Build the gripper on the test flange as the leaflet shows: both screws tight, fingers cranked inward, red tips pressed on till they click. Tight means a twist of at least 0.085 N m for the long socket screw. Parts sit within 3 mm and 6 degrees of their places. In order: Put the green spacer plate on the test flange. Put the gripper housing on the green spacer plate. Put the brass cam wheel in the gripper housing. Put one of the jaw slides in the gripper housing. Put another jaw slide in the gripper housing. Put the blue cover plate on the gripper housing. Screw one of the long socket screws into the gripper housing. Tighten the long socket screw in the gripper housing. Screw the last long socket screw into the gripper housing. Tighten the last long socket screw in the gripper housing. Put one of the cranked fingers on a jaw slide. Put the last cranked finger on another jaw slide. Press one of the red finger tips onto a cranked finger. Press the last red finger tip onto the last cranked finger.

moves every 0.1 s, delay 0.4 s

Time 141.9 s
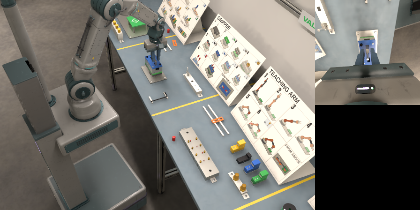C547 R499756567499600502408500462018e452644512

R554518496
R554519495499500499500
R549519496
R540518497
R527517498
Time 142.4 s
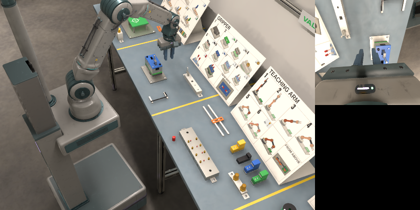C547 R519754565499600501408499462024e463650513

R515515498
R506509500
hold
R500500500
hold
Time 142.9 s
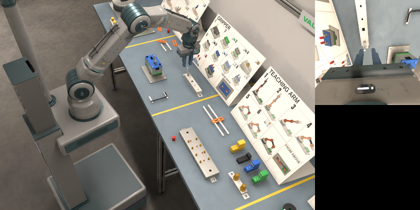C547 R541764563499600500408499462024e479663516

R500503500
R500513500
R501524501
R501528501
R500525501
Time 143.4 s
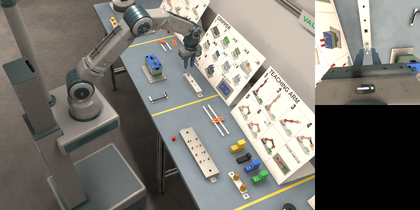C547 R543767563500600500408500462024e481665517

R499515500
R500506500
hold
hold
R500500500500500500476
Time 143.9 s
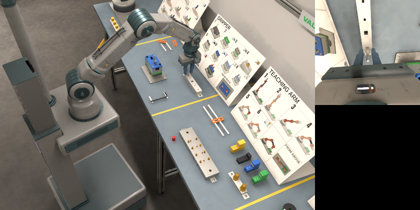C547 R543778563500600500408500462024e485670519

hold
hold
hold
hold
hold
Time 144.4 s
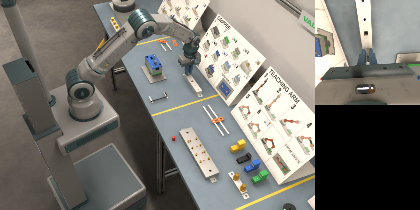C547 R543779563500600500408500462009e485670519

R500486500
R499472500500502500500
R495460501500511500500
R491458503500523500500
R486462505500534500500
R482471506500541500500
R478479506500543501500
R477484507501543501500
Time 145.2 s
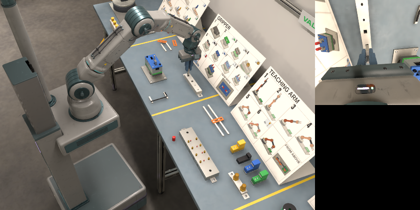C547 R542769563500600500405500468009e481666518

R476488507501544500500
R476490507500544500500
R476491508500544500500
R477492507500544500500
R476493507500544501500
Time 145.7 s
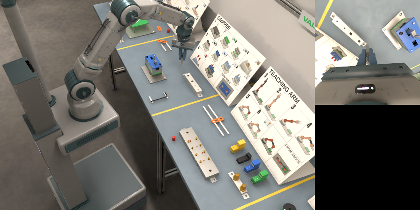C547 R533754566500600501407500538009e468655521

R476493507500544501500
R477492507500544500500
R476492507500544500500
R475492507500544500500
R474493508500544500500
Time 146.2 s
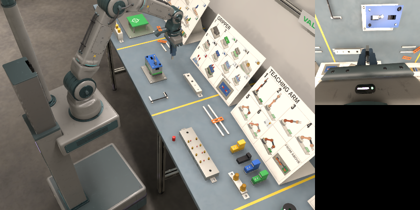C547 R520750570501600500463500593009e456650525

R473495508500544500500
R472499508500544501500
R472508508500544501500
R475517508500541500500
R483523505499528500500
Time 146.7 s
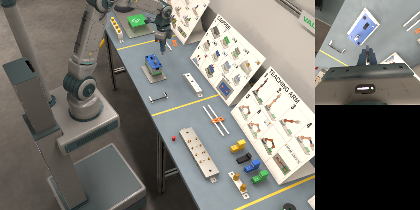C547 R507746575502600499542500591009e444646527

R492522502500513500500
R498514501500504500500
R499505500
hold
hold
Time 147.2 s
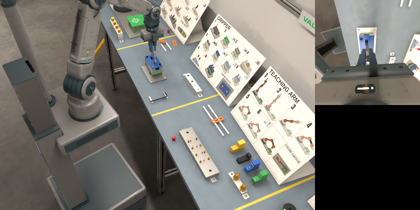C547 R494751579501600497591501542009e438645531

hold
R500500501
R499501502
R499501503500499500500
R499501503
R499503502
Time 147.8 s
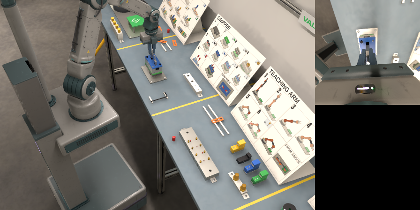C547 R494755579501600497592501538009e438646532

R499505501
R500505500
R500505500
R500505499
R500505500
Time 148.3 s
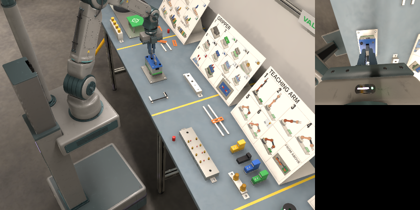C547 R493756580501600497592501539009e438646533

R500505500
R500506499
R500505499
R500504499
hold
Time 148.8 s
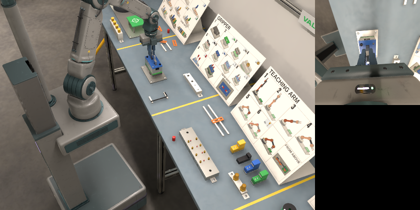C547 R493758580501600498592500539009e439647534

hold
hold
R500501500
R500501500499500500510
R500501499499500500509
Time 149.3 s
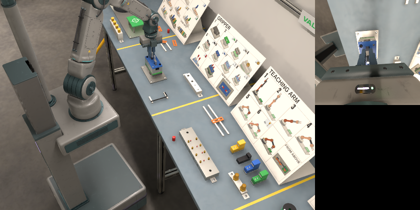C547 R493761580501600498592500539009e440648535

R500500500500500500500
R500500500
hold
hold
R500493500
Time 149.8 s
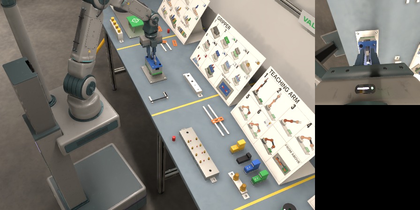C547 R493761580500600497592501539018e440648536

R500486500
R500476500
R501472496
R508478478500498500500
R515489457500496500500
R519499444500494500500
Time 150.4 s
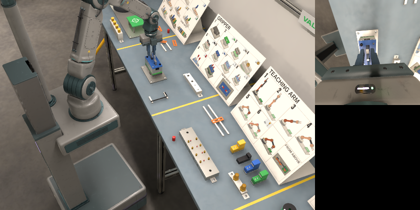C547 R493757580500600497592501539018e439647534

R519505441500494500512
R519508441500493500500
R519509441500493500500
R518508440500493500500
R517508440500492500500
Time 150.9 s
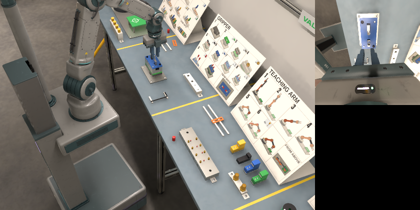C547 R499750562501600498589500545019e437642524

R516508440500492500500
R515509440500492500500
R514508440500492500500
R512508439500492500500
R511508439500492500500
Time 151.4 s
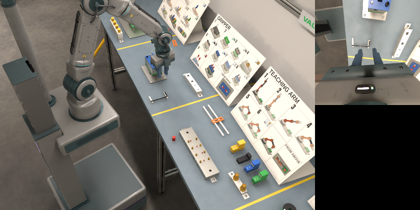C547 R508755530501600499582500557030e441640513

R510509439500492500500
R509508439500492500500
R508508438499492500500
R507510438499493500500
R507514441500494500500
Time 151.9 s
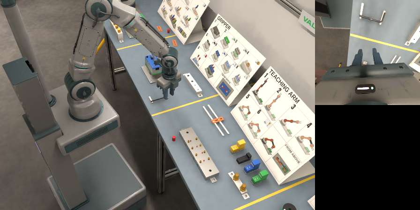C547 R514759498500600500573500568030e448641505

R506522450500494500500
R505529462500495500500
R503529479
R501524491
R500513499
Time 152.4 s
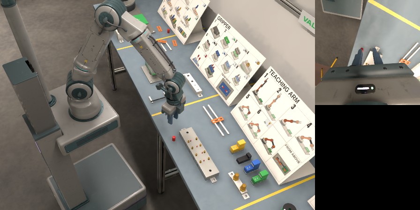C547 R518765466500600500564500577030e459645495

R500504500499500499500
hold
hold
R500509500
R500517499
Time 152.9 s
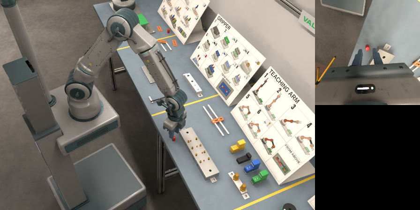C547 R519777458500600500561500579030e469652489

R500520499
R500516500
R499510500
R500504500
hold
